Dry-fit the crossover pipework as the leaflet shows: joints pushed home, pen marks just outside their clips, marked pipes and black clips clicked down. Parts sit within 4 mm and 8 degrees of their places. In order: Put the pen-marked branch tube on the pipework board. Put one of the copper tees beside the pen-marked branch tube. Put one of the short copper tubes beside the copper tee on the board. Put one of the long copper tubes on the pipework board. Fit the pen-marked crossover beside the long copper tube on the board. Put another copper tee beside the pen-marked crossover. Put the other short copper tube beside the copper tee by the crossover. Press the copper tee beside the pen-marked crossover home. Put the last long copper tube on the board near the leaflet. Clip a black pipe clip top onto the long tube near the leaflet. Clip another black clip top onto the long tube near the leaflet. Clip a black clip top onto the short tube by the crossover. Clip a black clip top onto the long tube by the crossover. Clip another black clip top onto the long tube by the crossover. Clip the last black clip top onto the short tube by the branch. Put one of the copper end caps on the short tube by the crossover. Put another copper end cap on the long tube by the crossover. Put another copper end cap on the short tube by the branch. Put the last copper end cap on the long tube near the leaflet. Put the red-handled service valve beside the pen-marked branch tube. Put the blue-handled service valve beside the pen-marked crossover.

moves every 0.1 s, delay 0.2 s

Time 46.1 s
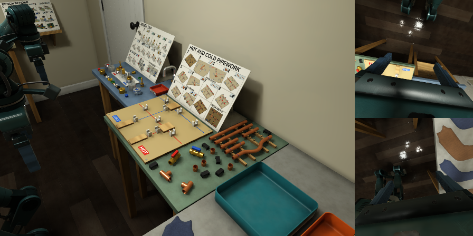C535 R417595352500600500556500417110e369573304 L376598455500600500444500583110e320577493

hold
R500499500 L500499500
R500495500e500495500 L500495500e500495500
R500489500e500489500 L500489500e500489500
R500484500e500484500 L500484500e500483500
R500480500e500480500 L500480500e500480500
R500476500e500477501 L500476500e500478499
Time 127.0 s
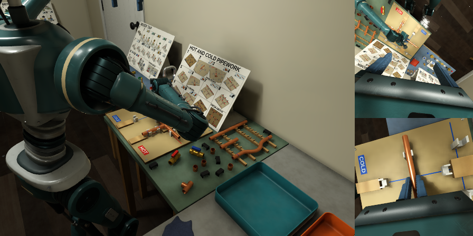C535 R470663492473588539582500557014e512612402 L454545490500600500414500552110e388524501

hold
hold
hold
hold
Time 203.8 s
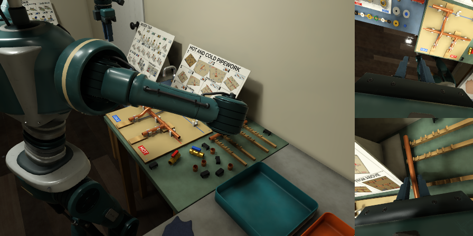C535 R555661460533583545556520420021e530580370 L425582516500600500558500418030e351522507

R502506503
R502506503
R502506504
R502505503
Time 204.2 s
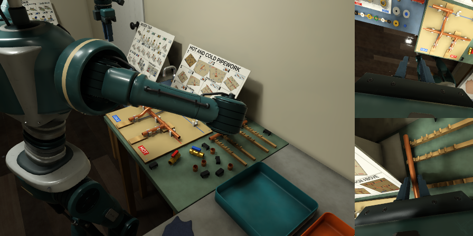C535 R555663462533583545556520420021e530582372 L425582516500600500558500418030e351522507

R501504502
R501502502
hold
hold
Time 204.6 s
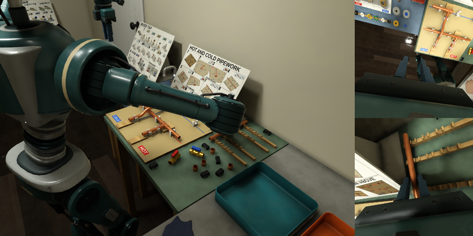C535 R556666463533583544556520420021e530583373 L425582516500600500558500418030e351522507

R500500500500500500479
hold
hold
hold
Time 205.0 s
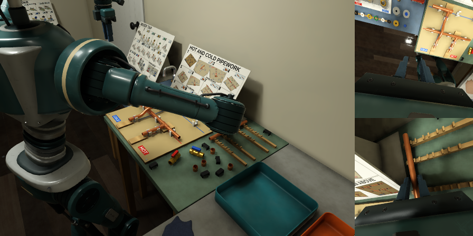C535 R556666463533583545556520420017e530583374 L425582516500600500558500418030e351522507

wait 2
R499499500
R499498500
R499495499
R499492499
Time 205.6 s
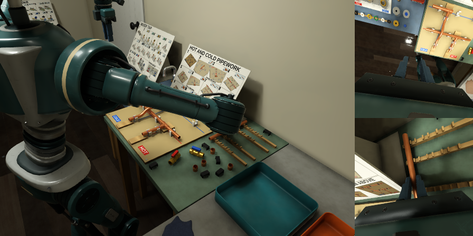C535 R556666463533583544556520420014e530583374 L425582516500600500558500418030e351522507

R498490497
R495487494
R492485491
R488483489
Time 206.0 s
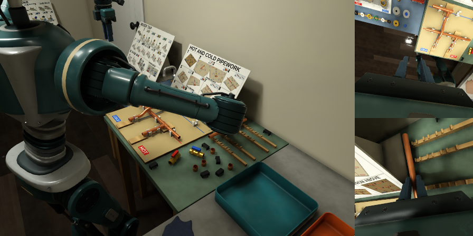C535 R555662462533583544556520420014e530582372 L425582516500600500558500418030e351522507

R484482486
R479482482498500499500
R473483479496500498500
R469485478494500496500
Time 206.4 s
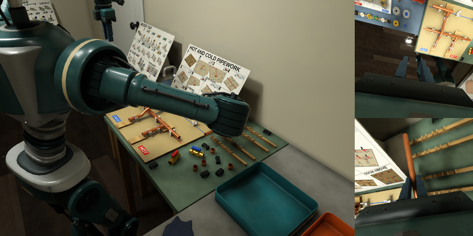C535 R549655457534583544556520420014e530578365 L425582516500600500558500418030e351522507

R467488478493499495500
R466490478492497494500
R470493483493494495500
R475496490495491496500
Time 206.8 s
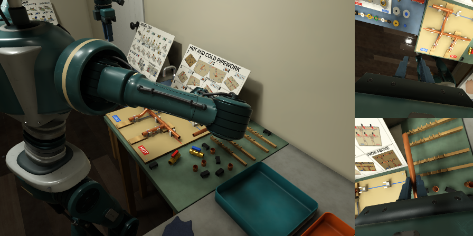C535 R536648447538584537558509419014e528574358 L425582516500600500558500418030e351522507

R482499499496488497500
R488501505498485499500
R491501509499482500500
R493501509500482500500e500494498
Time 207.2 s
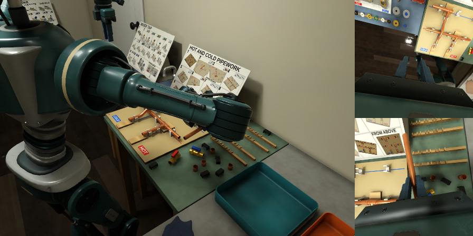C535 R526647444538585537570500429014e528574356 L425582516500600500558500418030e351522507

R494500510501482500500
R494500511501482500500
R494501510500482500500
R493500510500482500500
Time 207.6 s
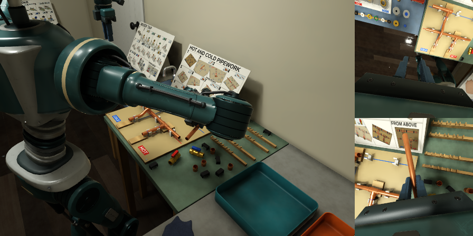C535 R523647448526585546587500451014e528572356 L425581516500600500558500418030e351521507

R493500509500482500500
R493500509500482500500
R493500510500481500500
R493500510500481500500
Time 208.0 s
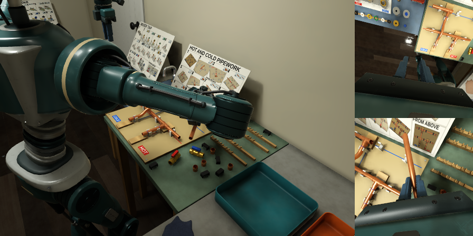C535 R520647452513585551597500476014e528572356 L425582516500600500558500418030e351522507

R493500509500482500500
R493501509500482500500
R494502512500482500500
R495502515500482500500
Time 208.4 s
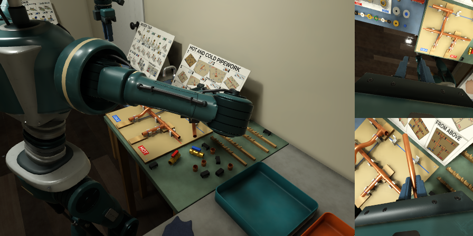C535 R517648456498585553600500504014e529572358 L425582516500600500558500418030e351522507

R496502521500481500500
R498503527500481499500e506505530
R499504531500482499500
R500505532500484500500
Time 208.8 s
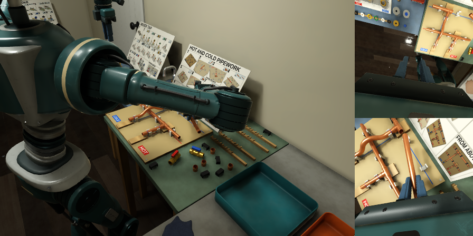C535 R515649464483585550595501531014e530574365 L425582516500600500558500418030e351522507

R501507529501486500500
R501509524501489500500
R501512516500493500500
R501512511500496499500
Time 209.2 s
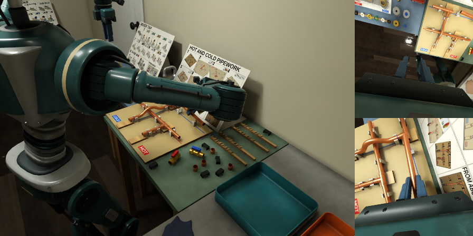C535 R515651477472585545585500552014e531578381 L425582516500600500558500418030e351522507

R501511506
R501509503
R501507501500500500500
R501504501
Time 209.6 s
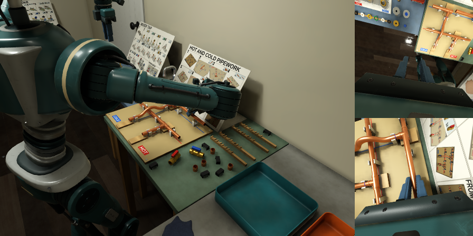C535 R515656481470585543582500557014e530582388 L425582516500600500558500418030e351522507

R501502500
hold
hold
hold
hold
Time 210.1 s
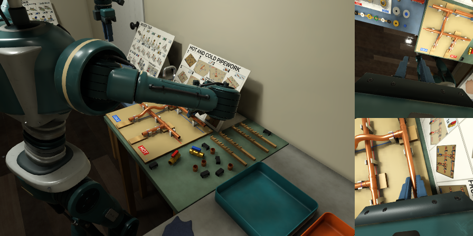C535 R516658482470585543582500557014e530583389 L425582516500600500558500418030e351522507

R500501500
R499503500
R499505500500499500500
R499506499
R499506499
R499505500
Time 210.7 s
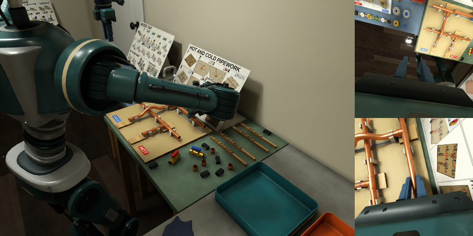C535 R516659481470585543582500557014e530583389 L425582516500600500558500418030e351522507

R500504500
R500504500
R499503500
R499502501
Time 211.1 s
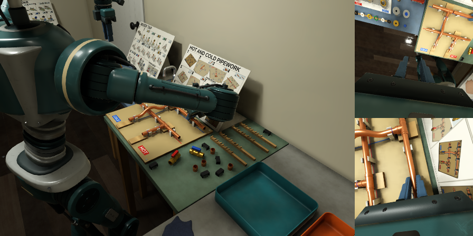C535 R515662481470585543582500557014e529585389 L425582516500600500558500418030e351522507

R498502502
R498501502
R498500502
R498500502
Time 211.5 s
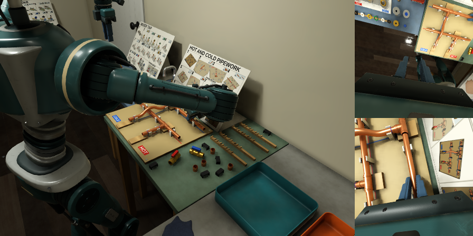C535 R515663482470585543582500557014e529585390 L425582516500600500558500418030e351522507

R498500502
R498500503
R498500502
R498500501
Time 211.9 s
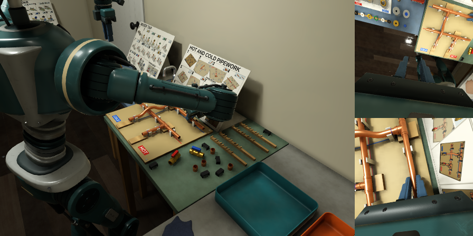C535 R514663483470585543582500557014e529585391 L425582516500600500558500418030e351522507

hold
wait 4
R499500501
hold
R498500501
